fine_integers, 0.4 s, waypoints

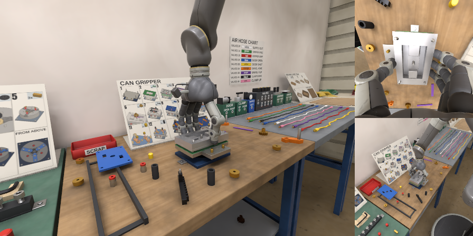R 546 31 78, 0 0 -100, 100 4 0, 86, tips 0 -56 176, 30 53 178, 0 53 178, -30 53 178. Base. Camera 153 340 241, 85 -48 -22, -50 -86 -6
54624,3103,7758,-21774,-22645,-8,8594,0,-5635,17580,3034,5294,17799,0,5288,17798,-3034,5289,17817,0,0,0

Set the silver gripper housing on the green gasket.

54578,3097,7278,-21776,-22648,-12,8302,0,-5748,17577,3034,5397,17797,0,5391,17795,-3034,5393,17814,0,-1,0
